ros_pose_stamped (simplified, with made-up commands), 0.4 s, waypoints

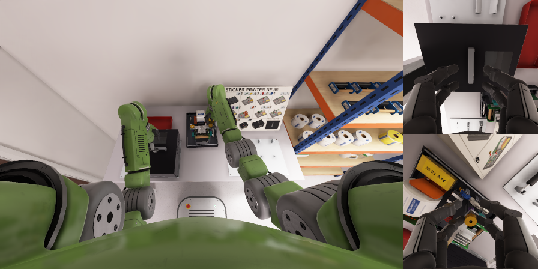R 589 -69 114, -1 0 -100, -72 -69 1, 32, tips 18 -24 146, 18 24 146, -18 17 148, -18 -18 149. L 413 254 183, 0 0 -100, 100 0 0, 46, tips 18 31 147, 18 -31 146, -18 -31 147, -18 31 146. Base. Head 0 60. Camera 101 1 826, 50 0 -87, 0 -100 0
right_pose: {position: {x: 0.5887, y: -0.0685, z: 0.1136}, orientation: {x: 0.920, y: -0.391, z: -0.002, w: 0.002}}
right_gripper: {position: 0.0315}
right_thumb: {thumb_x: 0.0184, thumb_y: -0.0237, thumb_z: 0.1463}
right_index: {index_x: 0.0184, index_y: 0.0238, index_z: 0.1464}
right_middle: {middle_x: -0.0184, middle_y: 0.0173, middle_z: 0.1480}
right_ring: {ring_x: -0.0184, ring_y: -0.0182, ring_z: 0.1487}
left_pose: {position: {x: 0.4130, y: 0.2540, z: 0.1828}, orientation: {x: 0.706, y: 0.708, z: -0.001, w: 0.000}}
left_gripper: {position: 0.0457}
left_thumb: {thumb_x: 0.0185, thumb_y: 0.0307, thumb_z: 0.1466}
left_index: {index_x: 0.0184, index_y: -0.0310, index_z: 0.1463}
left_middle: {middle_x: -0.0184, middle_y: -0.0310, middle_z: 0.1468}
left_ring: {ring_x: -0.0184, ring_y: 0.0309, ring_z: 0.1464}
base: {forward: 0.0000, left: 0.0000, turn_left: 0.000}
head: {pan: 0.002, tilt: 1.048}

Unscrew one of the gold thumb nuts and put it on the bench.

right_pose: {position: {x: 0.5917, y: -0.0640, z: 0.1118}, orientation: {x: 0.972, y: -0.236, z: -0.003, w: 0.002}}
right_gripper: {position: 0.0306}
right_thumb: {thumb_x: 0.0184, thumb_y: -0.0234, thumb_z: 0.1463}
right_index: {index_x: 0.0184, index_y: 0.0237, index_z: 0.1465}
right_middle: {middle_x: -0.0184, middle_y: 0.0065, middle_z: 0.1445}
right_ring: {ring_x: -0.0184, ring_y: -0.0071, ring_z: 0.1456}
left_pose: {position: {x: 0.4125, y: 0.2539, z: 0.1830}, orientation: {x: 0.706, y: 0.708, z: 0.000, w: 0.002}}
left_gripper: {position: 0.0458}
left_thumb: {thumb_x: 0.0185, thumb_y: 0.0309, thumb_z: 0.1466}
left_index: {index_x: 0.0184, index_y: -0.0319, index_z: 0.1460}
left_middle: {middle_x: -0.0184, middle_y: -0.0317, middle_z: 0.1465}
left_ring: {ring_x: -0.0184, ring_y: 0.0312, ring_z: 0.1461}
base: {forward: -0.0004, left: 0.0000, turn_left: 0.000}
